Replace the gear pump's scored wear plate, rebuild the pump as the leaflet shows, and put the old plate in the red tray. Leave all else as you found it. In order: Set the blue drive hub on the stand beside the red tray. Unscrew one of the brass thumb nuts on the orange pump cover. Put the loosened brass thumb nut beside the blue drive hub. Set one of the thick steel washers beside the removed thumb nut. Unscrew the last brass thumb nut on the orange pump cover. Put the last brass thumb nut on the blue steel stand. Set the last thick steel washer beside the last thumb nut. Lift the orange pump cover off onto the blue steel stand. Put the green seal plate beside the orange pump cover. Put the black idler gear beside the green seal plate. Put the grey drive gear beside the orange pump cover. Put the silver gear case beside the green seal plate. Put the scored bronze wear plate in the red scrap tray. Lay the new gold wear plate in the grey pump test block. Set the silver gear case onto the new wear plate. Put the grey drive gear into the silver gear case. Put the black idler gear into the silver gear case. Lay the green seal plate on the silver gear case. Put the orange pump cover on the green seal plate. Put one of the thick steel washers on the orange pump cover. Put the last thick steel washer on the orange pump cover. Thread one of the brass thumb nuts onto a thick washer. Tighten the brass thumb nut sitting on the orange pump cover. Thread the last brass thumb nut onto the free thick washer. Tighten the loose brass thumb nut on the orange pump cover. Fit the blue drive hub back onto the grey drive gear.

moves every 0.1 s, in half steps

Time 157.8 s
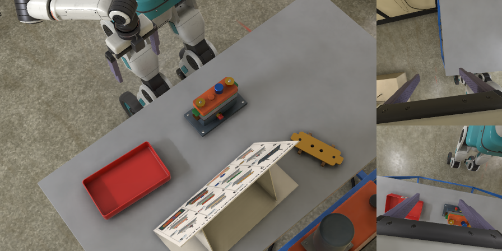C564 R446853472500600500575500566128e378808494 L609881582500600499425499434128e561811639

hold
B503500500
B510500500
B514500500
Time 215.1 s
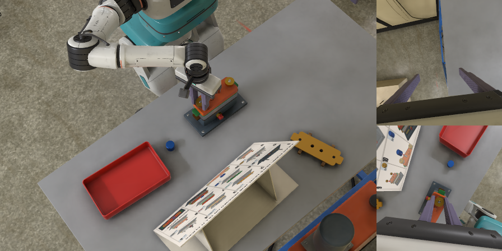C564 R491885456500600500412500547029e416816459 L630881559500600499425499434128e581811615

R501498503500396500500
R498498503500396500500
R498498503500394500500
R498498503500394500500
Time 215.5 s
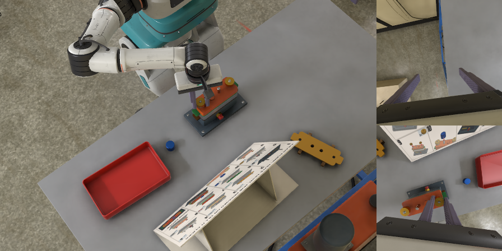C564 R491885456500600500405500469029e416820457 L630881559500600499425499434128e581811615

R498498503500396500500e503510495
R498498503499396502500
R496498502499394502500
R496496502502394501500
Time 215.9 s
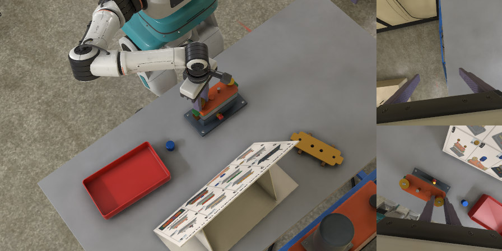C564 R491885456500600500457500410029e416823456 L630881559499600499425499434128e581811615

R496496502502396501500e501510496
R494496501499396502500
R496496499499394502500
R497496501500394500500
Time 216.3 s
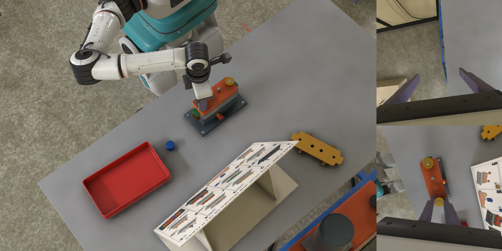C564 R491885456500600500536500407029e417826455 L630881559499600499425499434128e581811615

R497496501500396500500e501508498
R497496501499396502500
R497496501499394502500
R498496499500394500500e501508496
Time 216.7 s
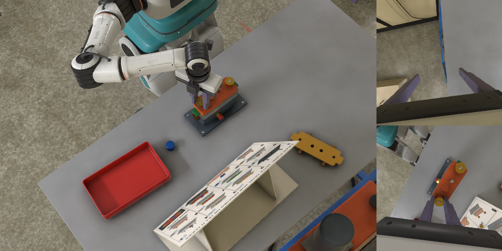C564 R491885456500600500592500461029e417829454 L630881559499600499425499434128e581811615

R498496499500396500500
R498496499500396500500
R498496499500396500500
R499496497498396499500e501506498
